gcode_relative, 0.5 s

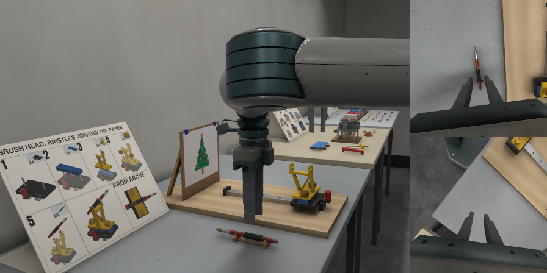R 419 -490 991, 0 0 -100, 94 35 0, 30. L 545 86 879, 0 0 -100, -18 -98 0, 35. Base. Camera 387 915 1214, 31 -94 -18, -95 -31 -3

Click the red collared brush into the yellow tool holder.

T1 G91 G1 X0.0 Y0.0 Z0.0 A0.0 B0.0 C0.0 S31.0
T2 G91 G1 X0.0 Y1.4 Z-32.5 A0.0 B0.1 C-1.0 S35.1
